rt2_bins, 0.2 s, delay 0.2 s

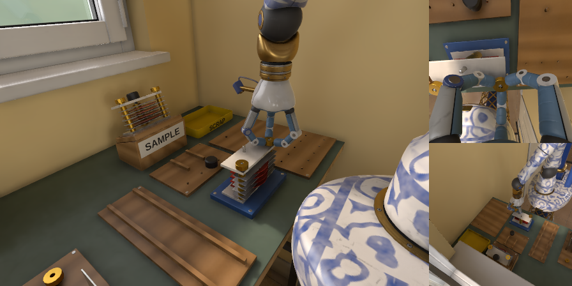R 356 -96 89, 0 0 -100, -56 -83 -1, 20, tips 0 -18 132, 17 7 132, -14 11 132. Base. Camera 149 348 365, 56 -67 -49, -78 -62 -5

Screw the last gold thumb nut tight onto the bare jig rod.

0 128 128 128 128 128 103 245 128 128 128 128 129 128 128 128 128 128 128 128
